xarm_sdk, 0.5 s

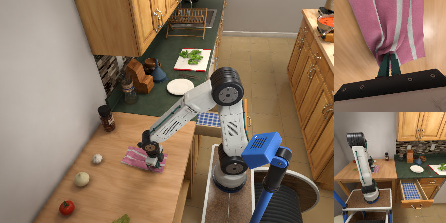R 611 31 931, -1 -9 -100, -10 -99 9, 7. Camera 305 666 1924, 24 -71 -66, -96 -26 -8
arm.set_servo_cartesian([611.1, 31.4, 931.0, 174.9, 0.2, -5.9])
arm.set_gripper_position(54)

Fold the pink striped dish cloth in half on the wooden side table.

arm.set_servo_cartesian([612.0, 44.6, 928.7, 174.5, 0.1, -5.9])
arm.set_gripper_position(16)
